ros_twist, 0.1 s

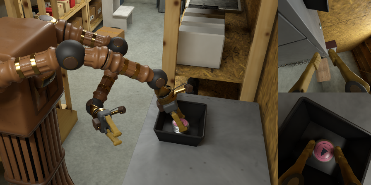R 680 -1 937, 45 10 -89, 22 -97 0, 56. L 464 -122 920, 67 -74 -1, 1 0 100, 24. Camera 730 -920 1665, -19 81 -55, 97 23 1

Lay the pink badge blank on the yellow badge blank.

right_twist: {linear: {x: -0.003, y: 0.007, z: -0.017}, angular: {x: 0.00, y: 0.00, z: 0.00}}
right_gripper: {position: 0.047}
left_twist: {linear: {x: 0.000, y: 0.000, z: 0.000}, angular: {x: 0.00, y: 0.00, z: 0.00}}
left_gripper: {position: 0.024}
